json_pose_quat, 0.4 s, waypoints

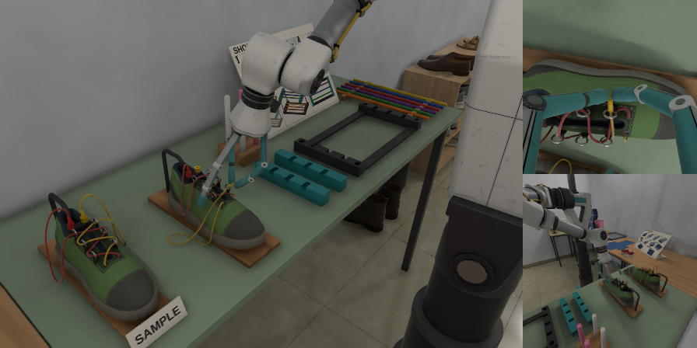R 494 -78 910, 25 8 -97, -87 47 -18, 69, tips 0 -7 200, 7 4 200, -93 53 196. Camera -10 487 1419, 51 -67 -54, -80 -61 1
{"arm": {"position": [0.494, -0.078, 0.910], "rotation": [0.126, -0.515, 0.847, -0.031], "gripper": 0.069, "thumb": [0.000, -0.007, 0.200], "index": [0.007, 0.004, 0.200], "middle": [-0.093, 0.053, 0.196]}}

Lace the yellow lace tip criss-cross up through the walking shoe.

{"arm": {"position": [0.489, -0.118, 0.931], "rotation": [0.110, -0.444, 0.888, 0.038], "gripper": 0.065, "thumb": [0.000, -0.005, 0.200], "index": [0.005, 0.000, 0.199], "middle": [-0.092, 0.053, 0.195]}}
